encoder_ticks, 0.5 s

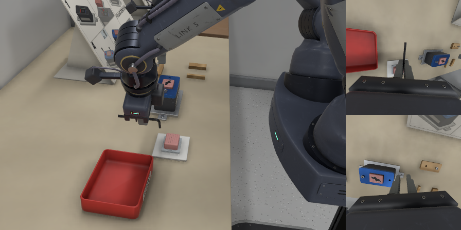R joints -8 36 -1 95 -24 55 8, 494 -172 99, 0 0 -100, 26 -97 0, 17. L joints 1 36 1 97 6 46 -4, 490 130 88, 1 -42 -91, 0 -91 42, 4. Torso joints 537. Base. Camera 376 771 521, 6 -84 -54, -99 -12 6
1955,2459,2038,3124,1772,2669,2136,17,2063,2459,2063,3157,2112,2569,1999,4,537,0,0,2048

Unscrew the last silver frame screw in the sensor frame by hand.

1865,2475,1986,3137,1814,2648,2423,17,2063,2459,2063,3157,2112,2569,1999,0,537,0,0,2048
